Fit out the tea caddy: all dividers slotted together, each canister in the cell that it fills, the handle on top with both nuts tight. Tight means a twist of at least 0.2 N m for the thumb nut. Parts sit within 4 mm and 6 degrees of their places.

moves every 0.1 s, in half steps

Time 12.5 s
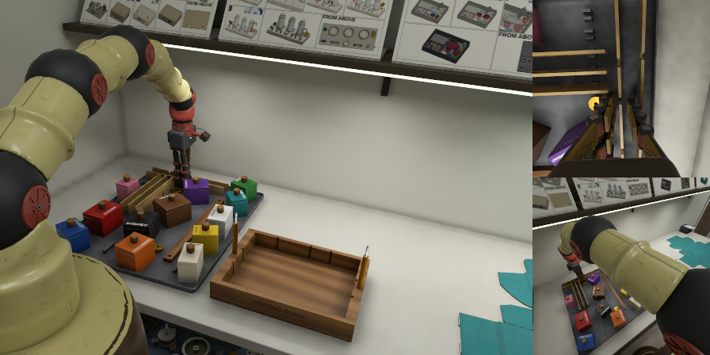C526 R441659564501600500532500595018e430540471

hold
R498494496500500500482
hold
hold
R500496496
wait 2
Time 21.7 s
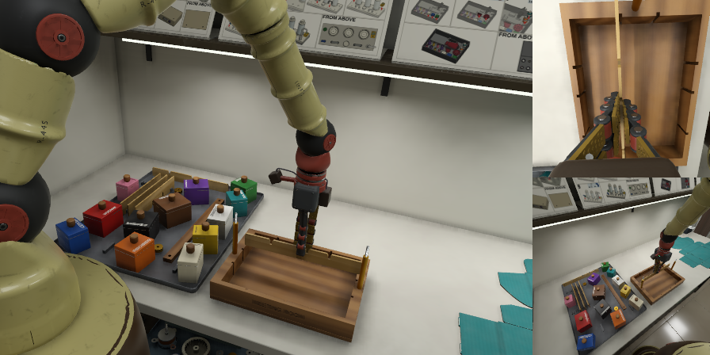C526 R529644455500600500466500406003e476494411

R486512498e509506513
R488510499
R492504499
hold
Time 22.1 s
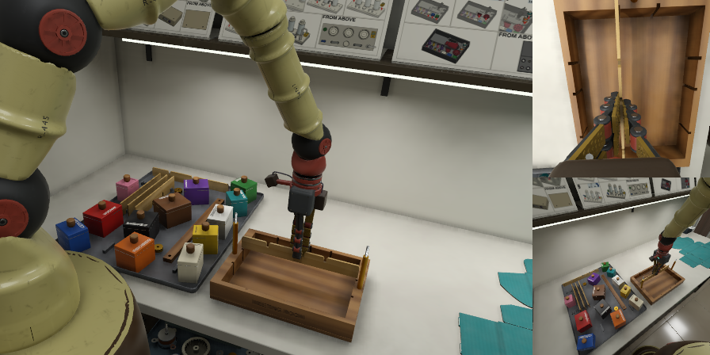C526 R527646455500600500466500406003e476494413

hold
hold
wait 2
R498498496
R500498496500502500500
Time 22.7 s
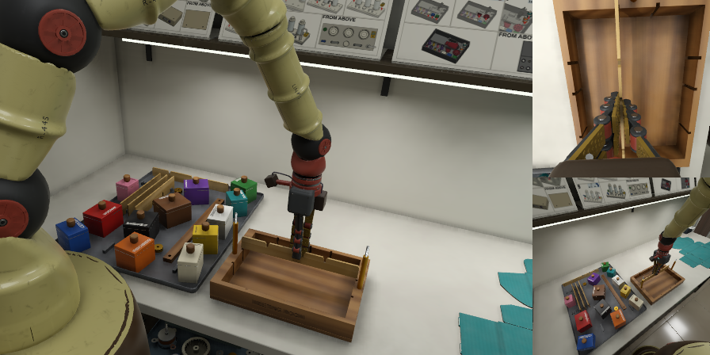C526 R527646455500600500466500406003e476494413

R500498496
R500498498
R498500498
R498500498
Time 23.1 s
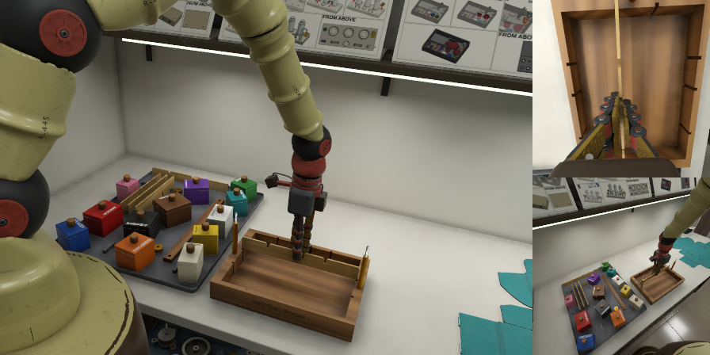C526 R527647455500600500465500406003e477495413

R498500498
R498500498
R498500498
R498500498
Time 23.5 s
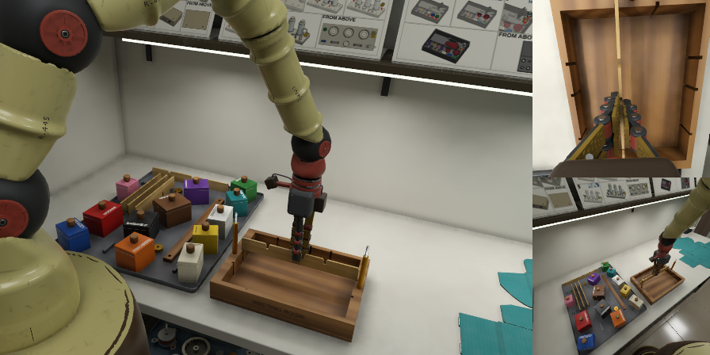C526 R527647455500600500465500406003e477495413

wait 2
R498498498
hold
R498500496
R498496498
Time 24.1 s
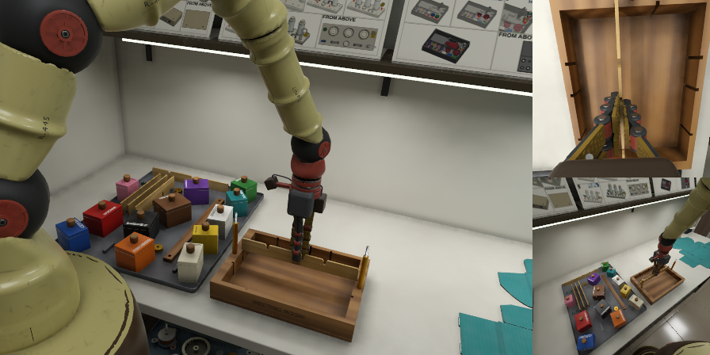C526 R527648454500600500465500406003e477495413

R498496498
hold
hold
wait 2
R500496498
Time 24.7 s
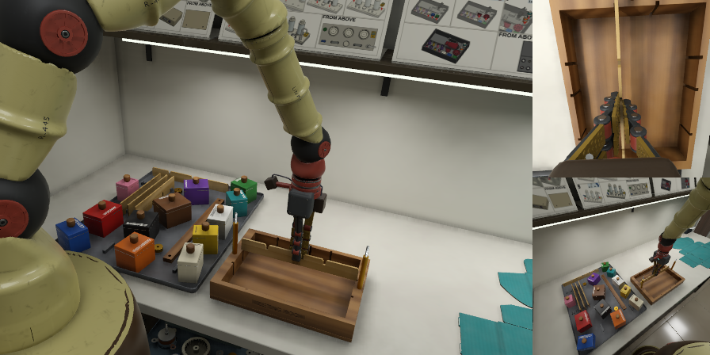C526 R527647454500600500465500406003e477495413

R500496498502498500500
hold
R500498498
hold
hold
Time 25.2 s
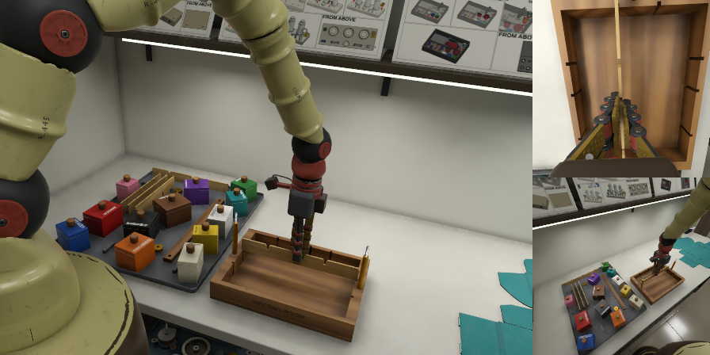C526 R527647455500600501466500406003e477495413

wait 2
R498498498
R498500498
R498502498
R498502498
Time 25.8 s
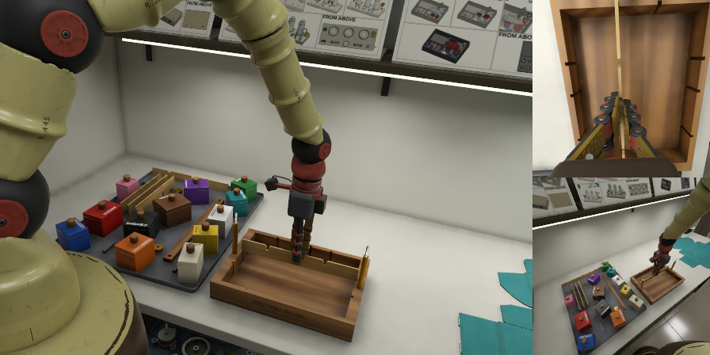C526 R527648455500600500466500406003e477496413

hold
R498500496
R498502496
R498506496
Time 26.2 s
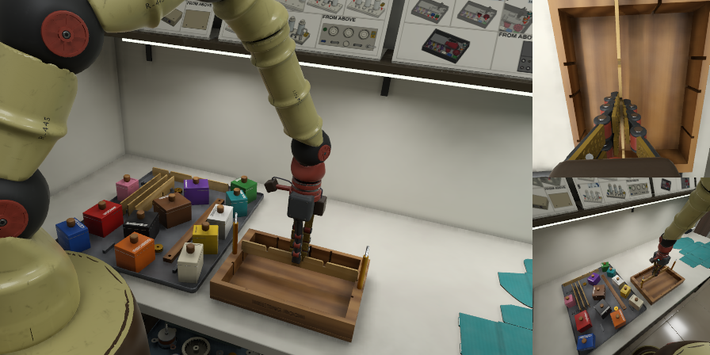C526 R527649454500600501465501406003e477496413

R498508498
R498508498498500500500
R498506498
R500506498
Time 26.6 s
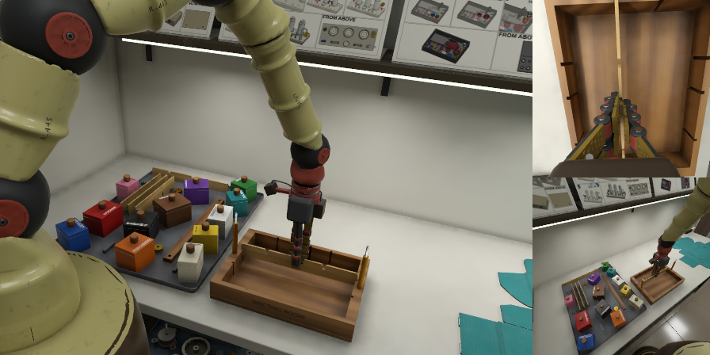C526 R527651454500600500465500406003e478497414

R500506498
R500508498
R500506498
R500506498
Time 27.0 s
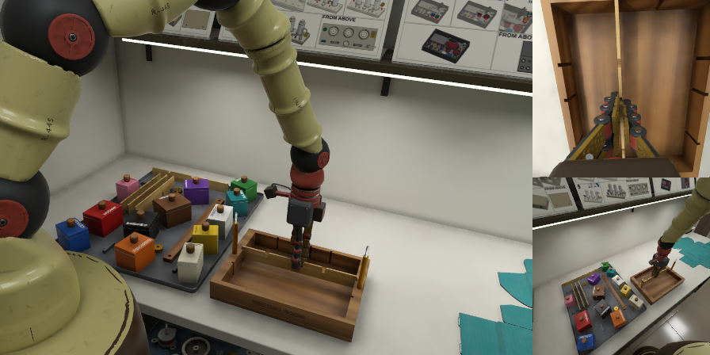C526 R527653454500600500466500406003e479499415

R500506498
R498506498
R498504498
R498502498
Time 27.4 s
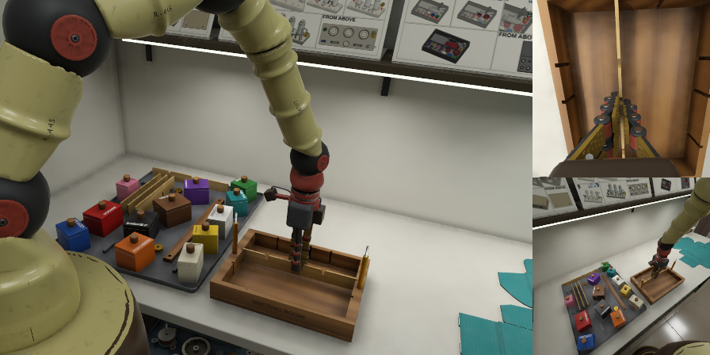C526 R527655454500600500465500406003e480500415

R500502498
R500502498
R500502498
hold
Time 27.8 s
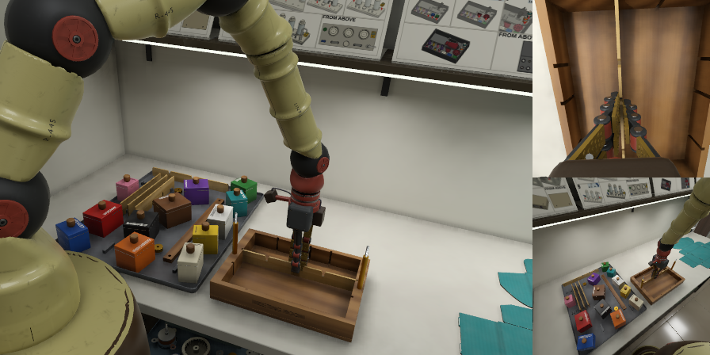C526 R527656454500600500465500406003e480501416

R498500498
R498500498
R498502498
R498502498
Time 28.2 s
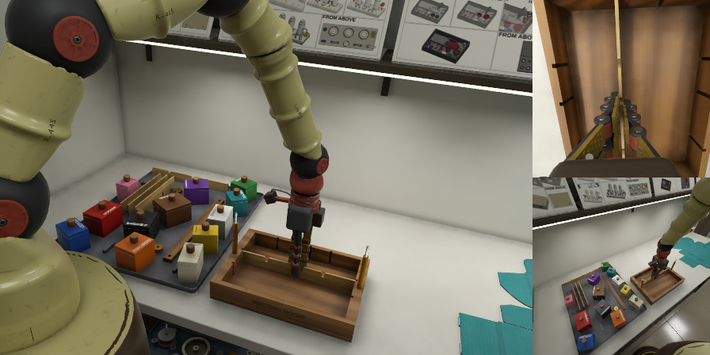C526 R527657454500600500465500406003e480501416

R498502498
hold
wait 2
R500498498500500498514
R500498498500500498512
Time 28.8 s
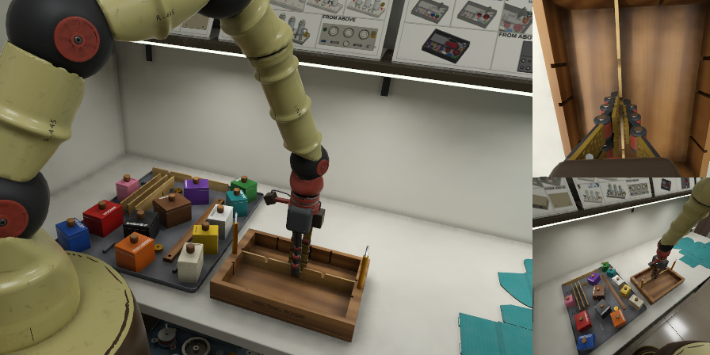C526 R527657454500600500465500406003e481501416

hold
R498498498500500500500
hold
hold
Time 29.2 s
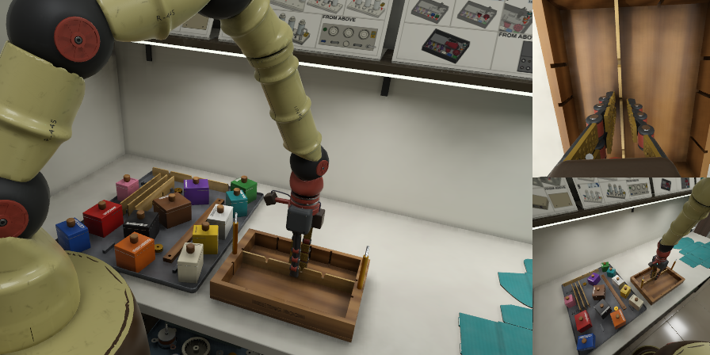C526 R527657454500600500465500406018e481502416

hold
hold
R498474498
R498448498
R500418500
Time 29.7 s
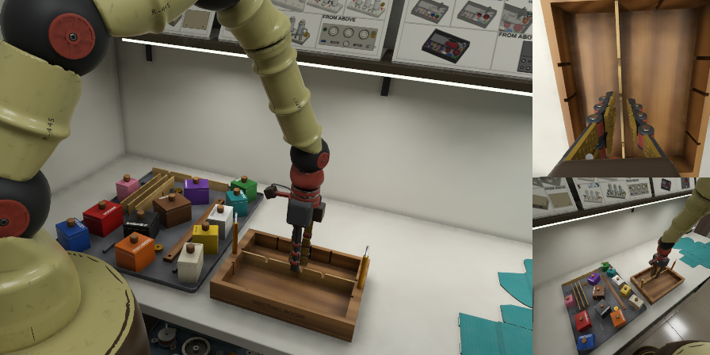C526 R527651454500600500465500406018e479499415

R494410501
R474420519
R451444539
R433472555
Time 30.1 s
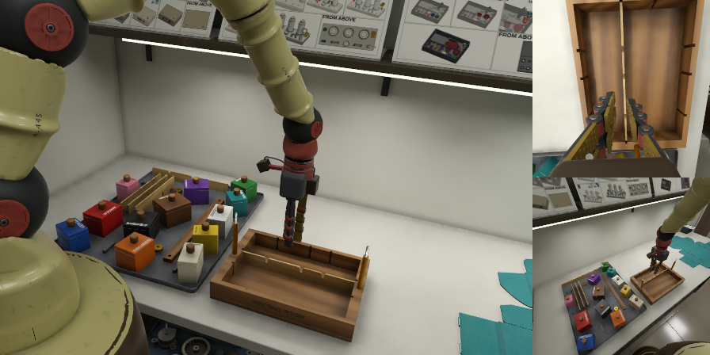C526 R521638459500600500465500406018e471489412

R426488562
R422496563
R423496559
R421496555
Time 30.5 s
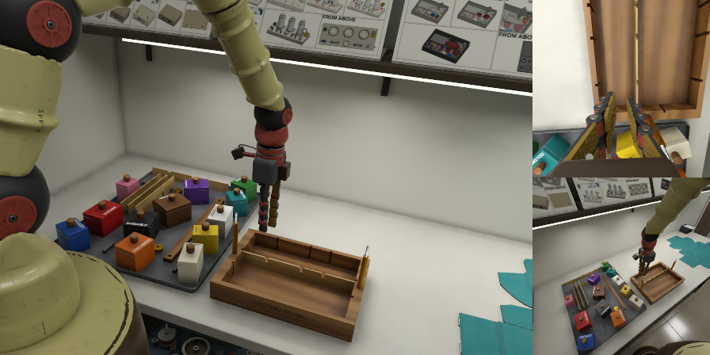C526 R505637472500600500465500406018e463488418

R421494555
R421492557502498500500
R420492561
R421494559
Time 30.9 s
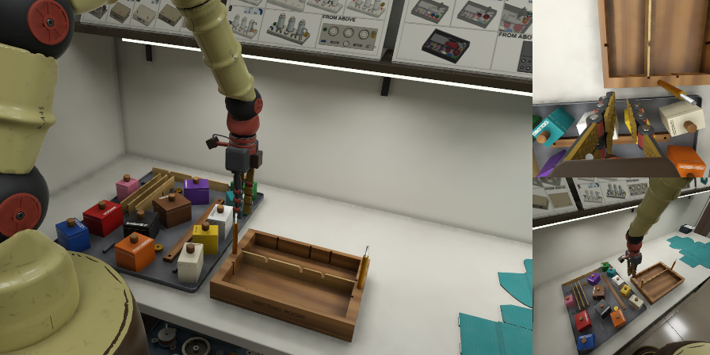C526 R489636485501600500466500406018e454488424

R423496557
R425496556
R427496558
R425496556
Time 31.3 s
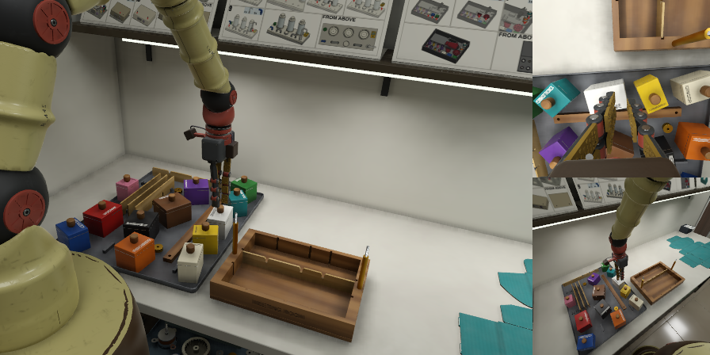C526 R474636497501600500466500406018e446489430

R423496557
R421496557
R421496559
R425498560
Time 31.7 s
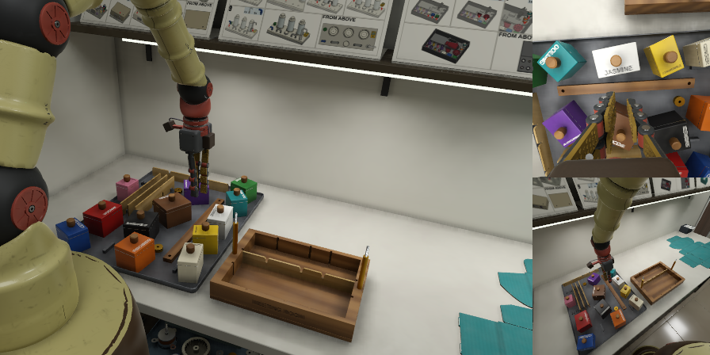C526 R458636509501600500466500406018e439492436

R428498562
R432508563
R436518563
R438526565
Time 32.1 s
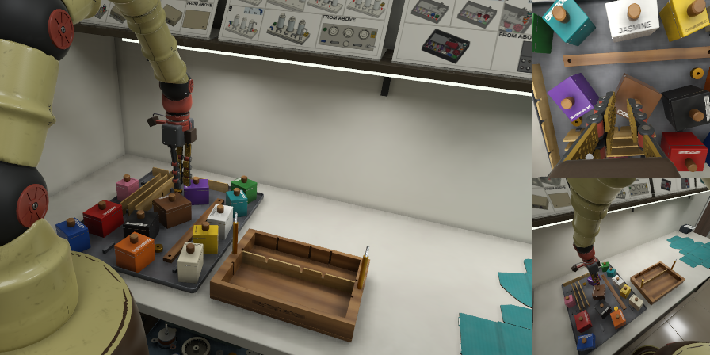C526 R445639522501600499466500406018e432498444

R441526572
R451524577
R464522580
R486514589
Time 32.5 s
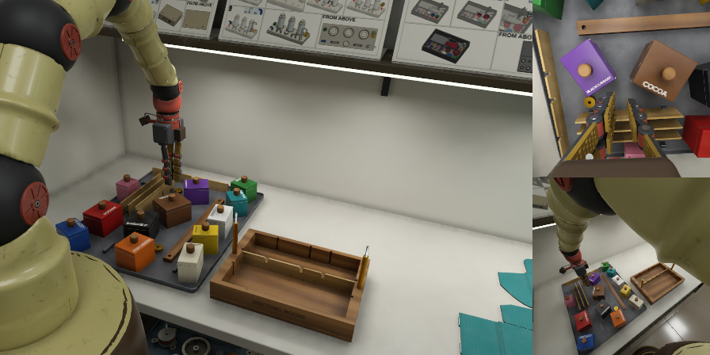C526 R436645539501600499466500406018e427509454

R505512593
R519508595
R526510592
R526510590
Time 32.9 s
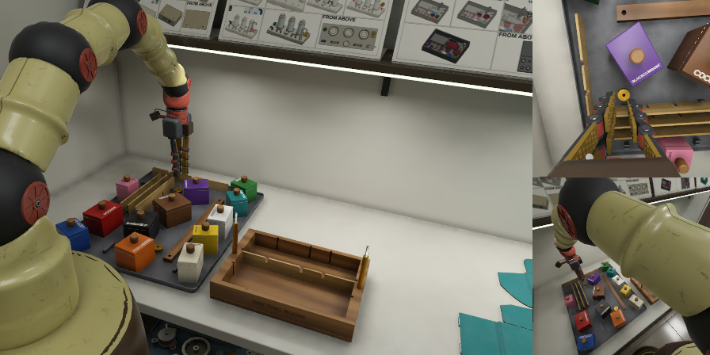C526 R439647558500600499466499406018e428524465

R525512583
R521514563
R515514540
R508506515
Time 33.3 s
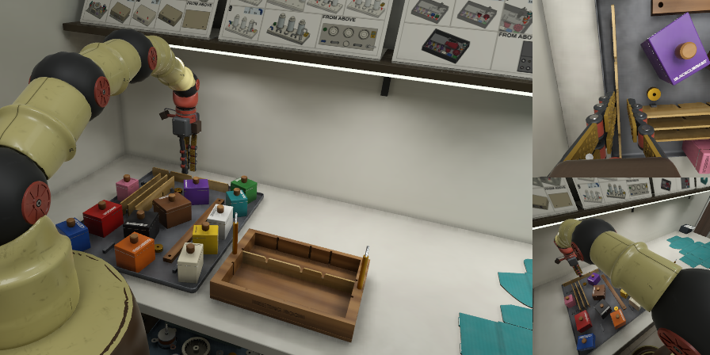C526 R443651571500600499466499406018e431542472

R502498502
hold
hold
hold
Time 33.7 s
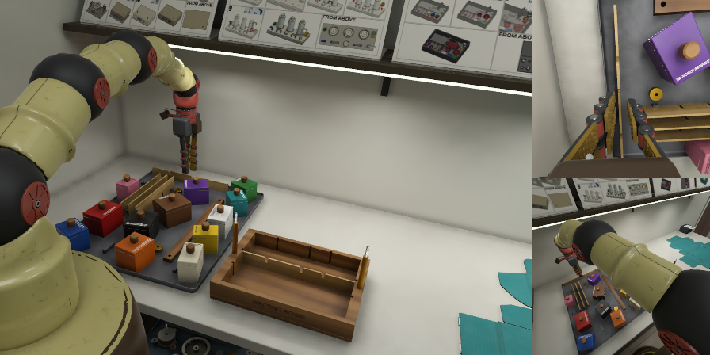C526 R443651571500600500466500406018e431543472

R500498496
hold
hold
R501494494
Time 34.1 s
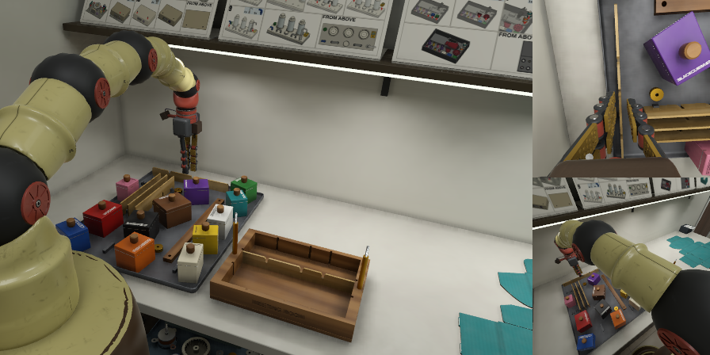C526 R443651571500600500466500406018e431543472

hold
R501496494
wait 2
R502500496
R504506496
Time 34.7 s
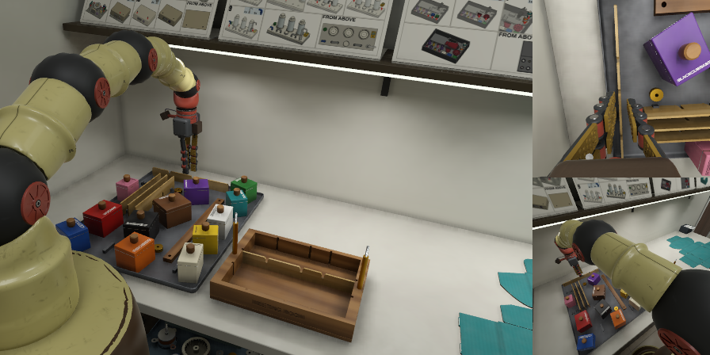C526 R444651571500600500466500406018e431543472

R504516496
R504520498
R502522498
R500522496
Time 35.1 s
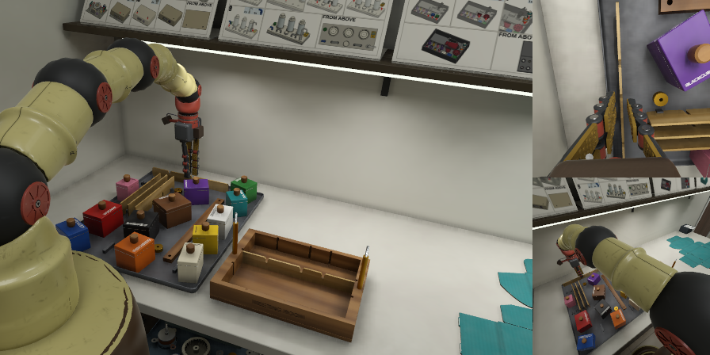C526 R445656571500600500466500406018e431547473

R498516496
R498508496
hold
hold
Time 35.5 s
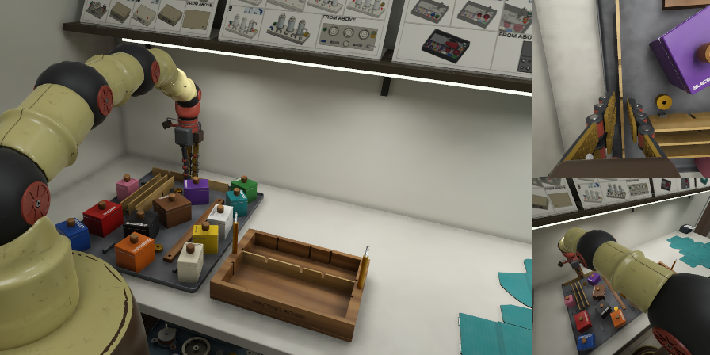C526 R444659571500600500466500406018e431550473

R500496496
hold
hold
R498494496502500500482
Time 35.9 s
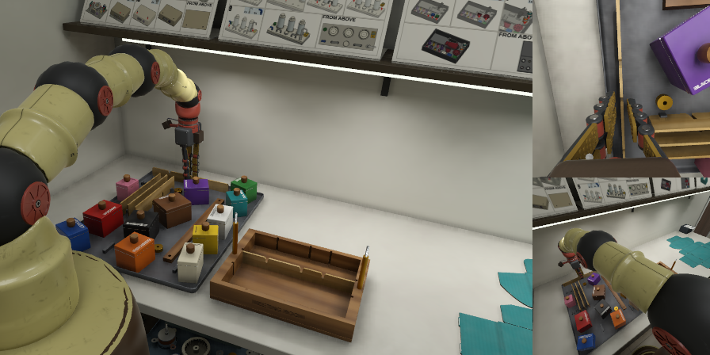C526 R444659571500600500466500406018e431550473

hold
hold
R501496494
hold
hold
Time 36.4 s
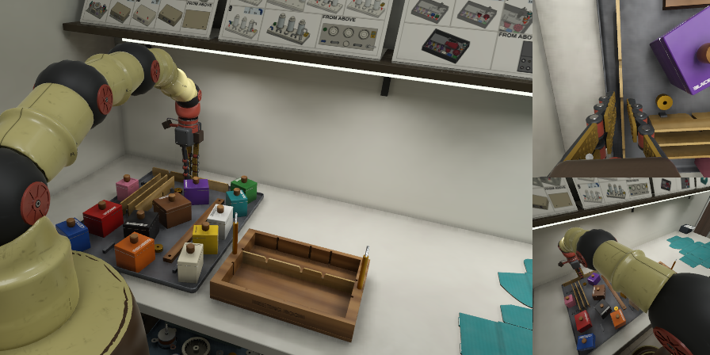C526 R444659571500600501466501406018e432549473

hold
hold
hold
hold
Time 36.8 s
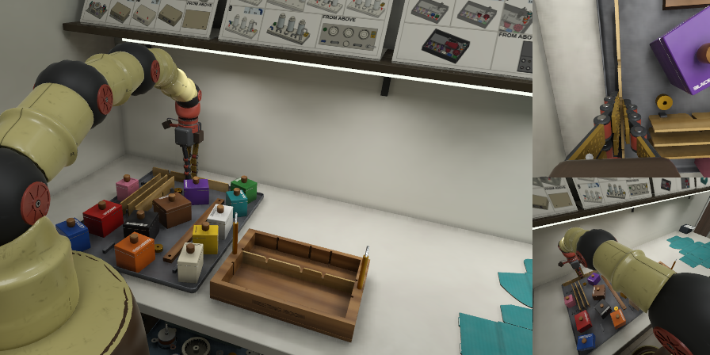C526 R444659571500600501466501406004e432549473

hold
hold
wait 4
R499494494
hold
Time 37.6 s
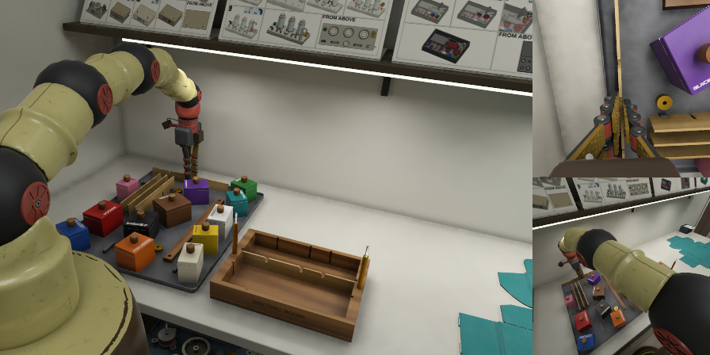C526 R444659571500600501466501406003e432549473

hold
hold
hold
R498470496
R498446496
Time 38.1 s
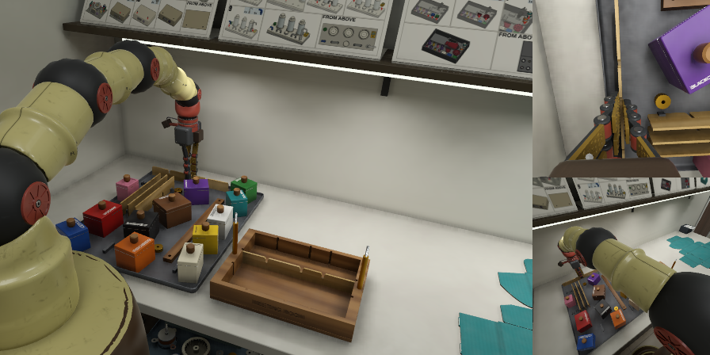C526 R444656571500600501466501406003e431548473

R497424492511500495500
R496426481521500492500e489398473
R493434475529500489500
R493446473532500488500
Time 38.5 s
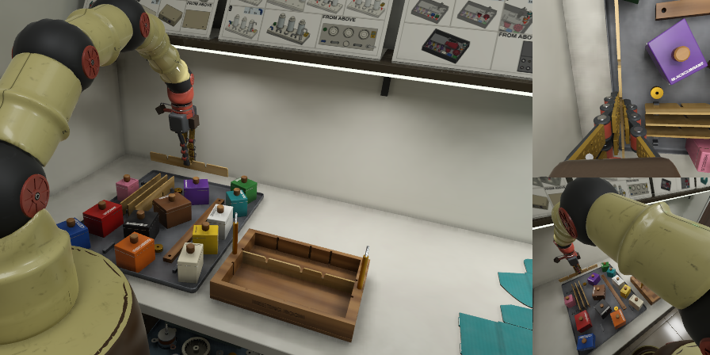C526 R443643569506598516467517407003e429525466

R493466459532500488500
R494466445531500490500
R499464423521500494500
R503470406508500497500
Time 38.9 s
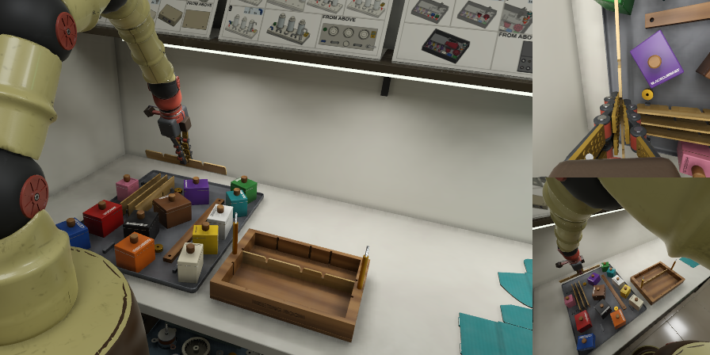C526 R443637557512593534468536412003e426507453

R508474400
R510474400
R521470404494500501500
R535466407490500503500
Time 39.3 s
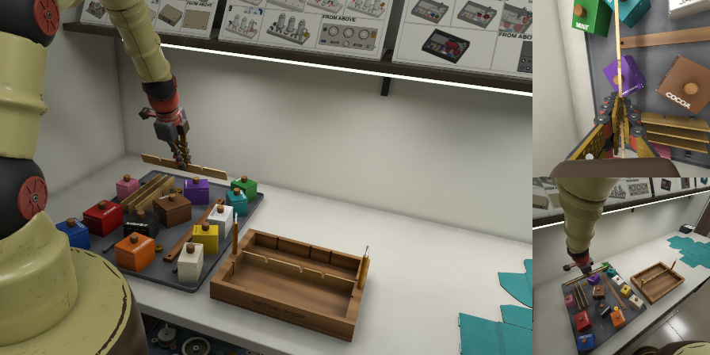C526 R445632537512594533469535412003e427494441

R546462413485500504500
R552462415483500506500
R554460418481500506500
R554460420481502506500
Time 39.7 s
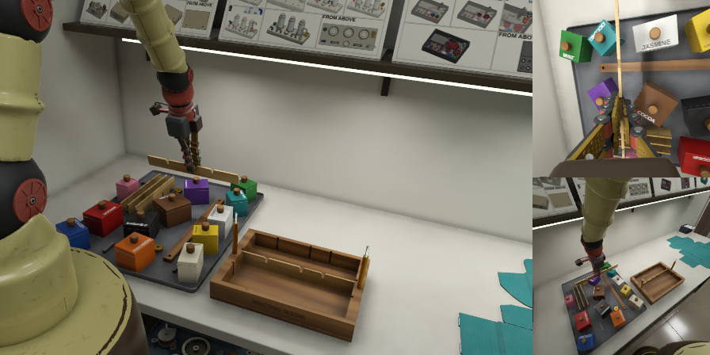C526 R455625521508597524468525409003e432485432

R554456420483502506500
R554458420483500506500
R554458418483500506500
R554458418481500504500
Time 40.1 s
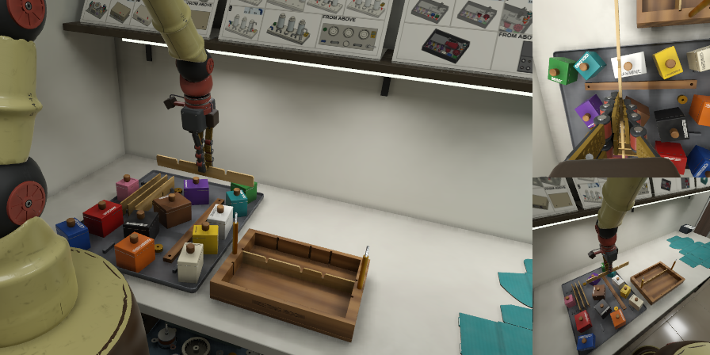C526 R466618505504599514466514407003e437479423

R556462418483500504500
R558466418485500504500
R562478419490502503500
R568488419492500501500
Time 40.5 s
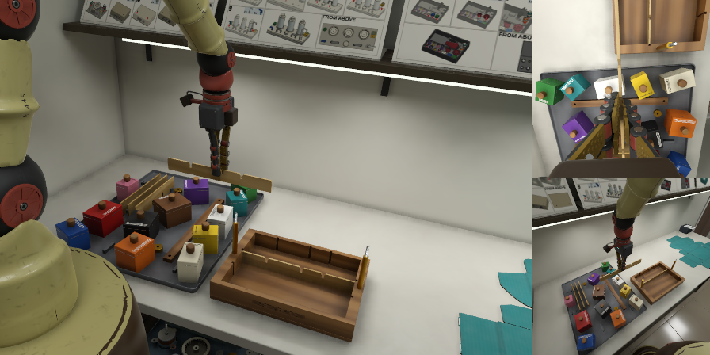C526 R478613489502600506466506406003e441475414

R572498420494500501500
R572498422
R571498424
R569496423496500500500
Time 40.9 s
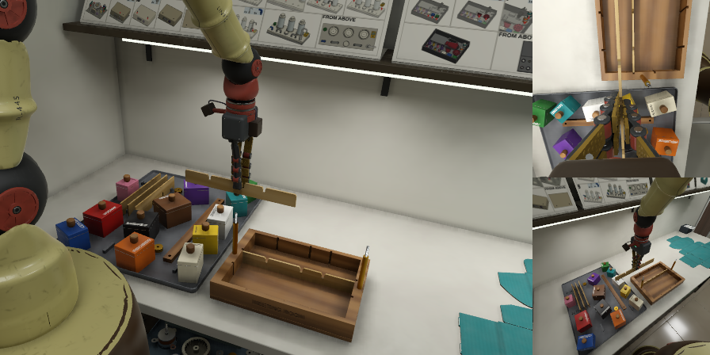C526 R492613474501600504466504406003e446473408

R569494423
R569494423496500500500
R568496421496500500500
R568498421
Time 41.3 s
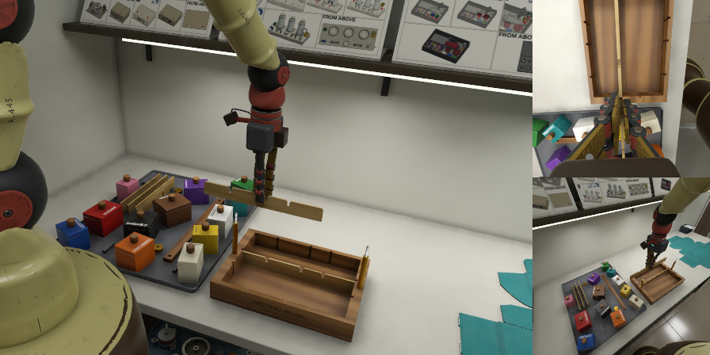C526 R505613459501600502466502406003e451472402

R567500423496500500500
R567506425
R562526433
R553552444498500500500
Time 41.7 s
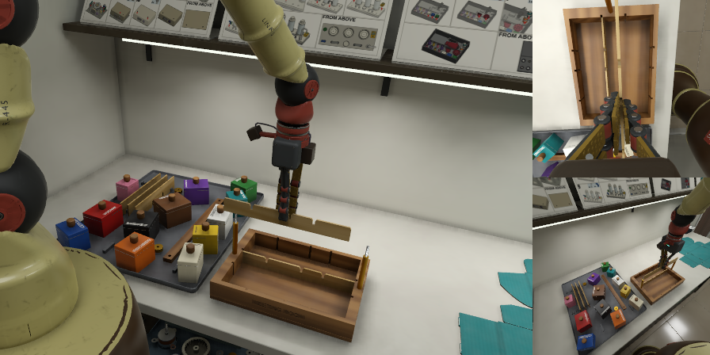C526 R518616445500600501466501406003e457473397

R539578458
R527590473
R516596486
R505596495
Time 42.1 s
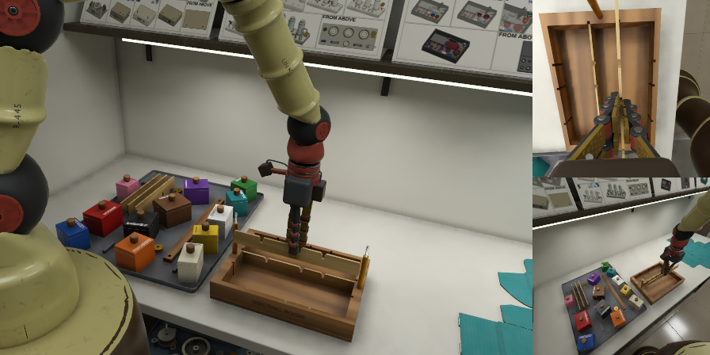C526 R523635440500600500466500406003e468482401

R498576498
R498550500
R500520500
hold
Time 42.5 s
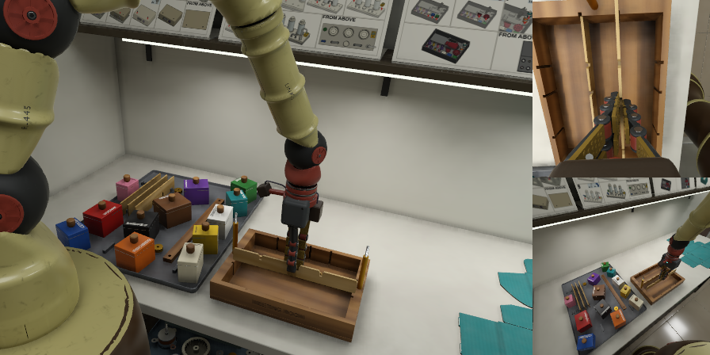C526 R523644440500600501466501406003e474489405

hold
hold
hold
hold
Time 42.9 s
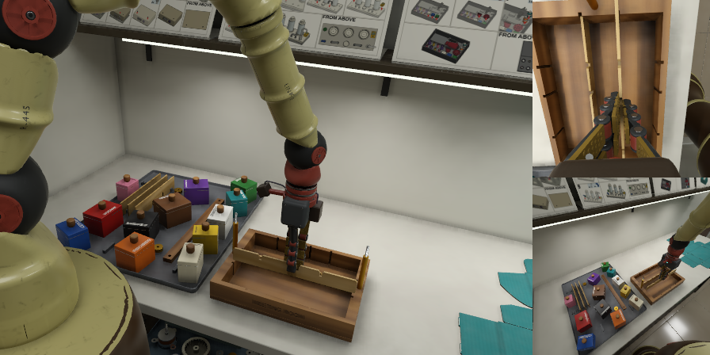C526 R523644440500600501466501406003e474489405

R498498500
R498500502
hold
hold
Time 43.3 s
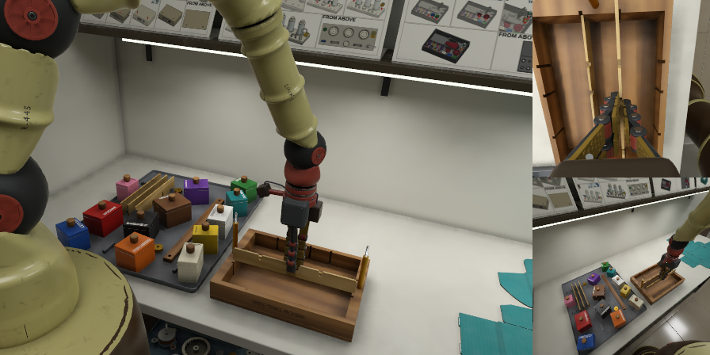C526 R523645441500600501466501406003e474489405

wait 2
R496500496
R493504493
R493506493
hold
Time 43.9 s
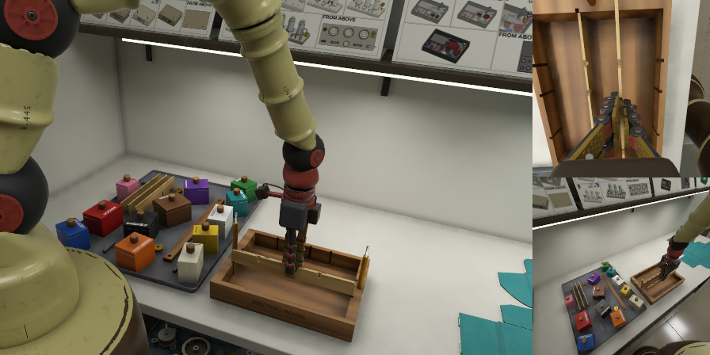C526 R522646440500600501466501406003e474489405

R498500498
hold
hold
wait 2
R500496500
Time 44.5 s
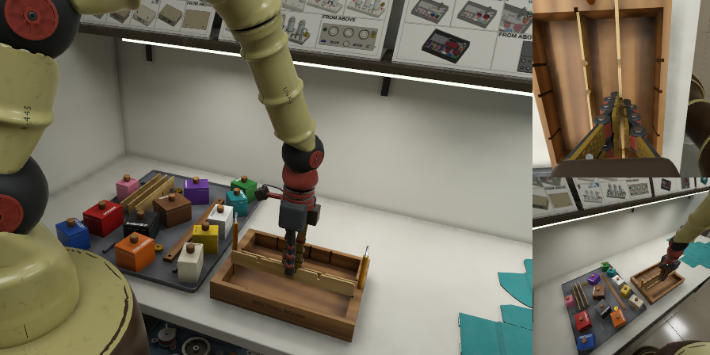C526 R522646440500600501466501406003e474490405

hold
hold
hold
R498498498
R498498496
